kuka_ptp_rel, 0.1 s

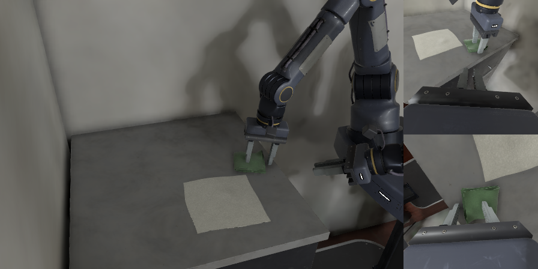R joints -39 40 -34 106 -2 38 -58, 462 -134 905, 10 -3 -99, 94 -33 10, 53. L joints -29 39 -5 151 -7 -59 -17, 355 -6 940, 66 -58 -47, -66 -75 0, 13. Torso joints 514. Camera 855 583 1506, -25 -80 -55, -96 29 1

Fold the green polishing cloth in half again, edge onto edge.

R: PTP_REL {A1 0.02, A2 0.19, A3 0.07, A4 -0.16, A5 0.03, A6 0.19, A7 0.02}
